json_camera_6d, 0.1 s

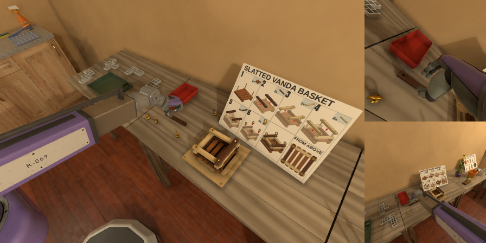R -42 -46 948, 14 67 73, 64 -62 45, 32, tips 15 24 122, 24 71 123, 6 72 123, -9 31 78, -18 33 70. Base. Camera 1485, -14 -67 -73
{"arm": {"position": [-0.042, -0.046, 0.948], "rotation": [-0.756, -0.404, 0.515, 0.640, -0.623, 0.450], "gripper": 0.032, "thumb": [0.015, 0.024, 0.122], "index": [0.024, 0.071, 0.123], "middle": [0.006, 0.072, 0.123], "ring": [-0.009, 0.031, 0.078], "little": [-0.018, 0.033, 0.070]}, "base": [0.000, 0.000, 0.000]}

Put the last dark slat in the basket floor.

{"arm": {"position": [-0.039, -0.030, 0.964], "rotation": [-0.753, -0.407, 0.517, 0.643, -0.622, 0.446], "gripper": 0.029, "thumb": [0.015, 0.027, 0.122], "index": [0.024, 0.069, 0.123], "middle": [0.006, 0.069, 0.123], "ring": [-0.009, 0.031, 0.077], "little": [-0.018, 0.033, 0.071]}, "base": [0.000, 0.000, 0.000]}
